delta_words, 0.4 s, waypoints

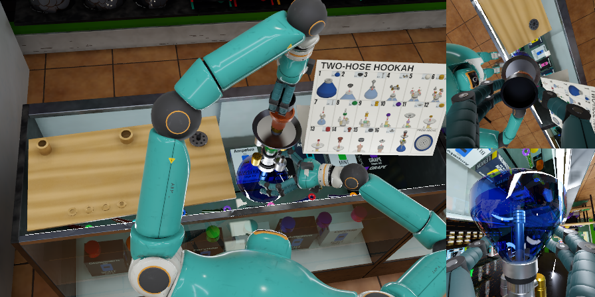R 212 1106 635, -86 42 29, -31 2 -95, 94, tips 0 -56 145, 12 61 147, -12 48 146. L 190 787 642, -1 100 0, 34 0 94, 48, tips 0 32 145, 12 -32 146, -12 -33 146. Base. Camera 1190, 6 84 54, 100 -7 0

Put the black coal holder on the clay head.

R left 2 down 5 near 1 tipnear 1 close 16t500507501i500496501m500495500 L right 12 down 16 away 1 tipaway 0 close 14t500486497i500509499m500511498 B500500500
